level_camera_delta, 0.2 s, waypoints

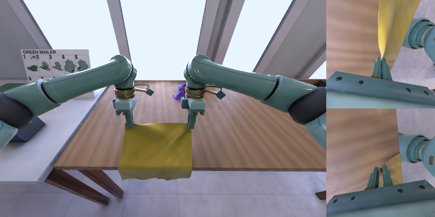R 112 345 287, 0 96 -28, 1 -28 -96, 12. L -131 346 287, 0 96 -28, 1 -28 -96, 2. Base. Head 0 42. Camera 448, 0 67 74, 100 0 0

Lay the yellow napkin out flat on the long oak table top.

R499532563506501500496 L499531554506501500498 B500500500 E501500
